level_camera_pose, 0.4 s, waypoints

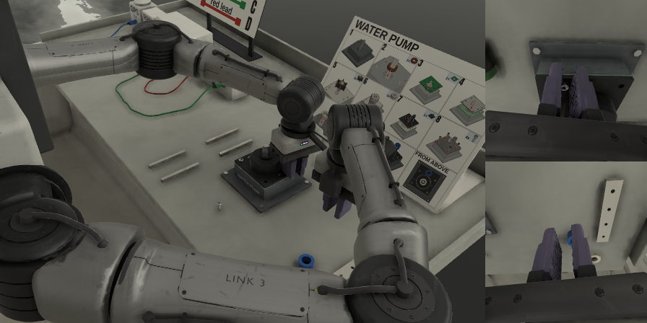R 181 578 580, 0 100 -1, 70 0 -72, 15. L 118 625 737, 0 100 0, -89 0 -46, 13. Base. Camera 687, 1 64 77, 100 -1 0
R545645395500600499570500428015 L529656434500600500411500454013 B500500500

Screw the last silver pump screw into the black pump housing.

L530651434500600500412500453024
